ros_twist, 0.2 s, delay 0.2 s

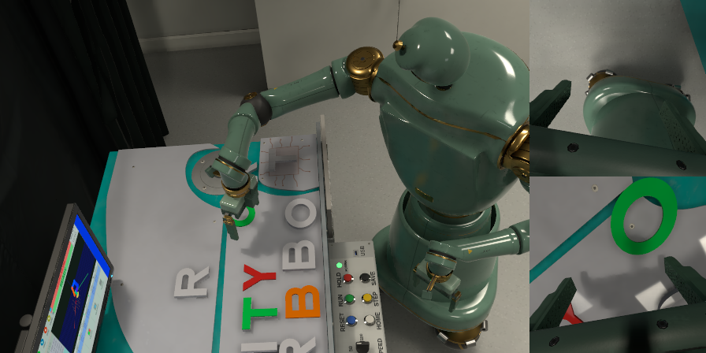R 590 -256 864, 0 0 -100, -93 -36 0, 110. L 283 146 537, 0 0 -100, 0 -100 0, 110. Camera 1076 525 2056, -39 -53 -75, -71 69 -12

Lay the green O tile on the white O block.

right_twist: {linear: {x: -0.013, y: -0.046, z: -0.004}, angular: {x: -0.01, y: 0.01, z: 0.69}}
right_gripper: {position: 0.110}
left_twist: {linear: {x: 0.000, y: 0.000, z: 0.000}, angular: {x: 0.00, y: 0.00, z: 0.00}}
left_gripper: {position: 0.110}
